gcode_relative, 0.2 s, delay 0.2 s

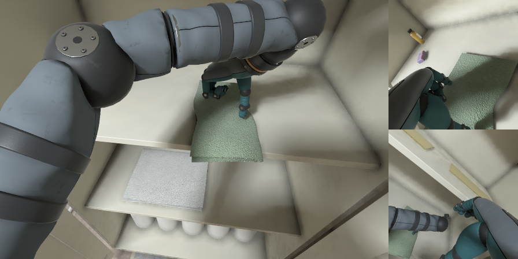R 292 -36 1314, 32 -8 -94, 94 -6 33, 96, tips 15 -12 123, 21 106 124, 4 106 125, -13 107 122, -28 104 102. L 506 -9 983, 1 1 -100, -58 -81 -1, 60, tips 16 4 124, 15 -99 126, 6 -43 74, -10 -40 66, -22 -39 59. Camera 135 10 1262, 70 9 -71, 13 -99 0

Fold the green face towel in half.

T1 G91 G1 X-0.4 Y0.4 Z0.1
T2 G91 G1 X-17.3 Y1.2 Z6.8 A1.6 B-2.0 C-7.3 S39.8
T2 M100 (thumb) -0.2 -6.3 -11.4
T2 M100 (index) 0.1 5.8 -7.6
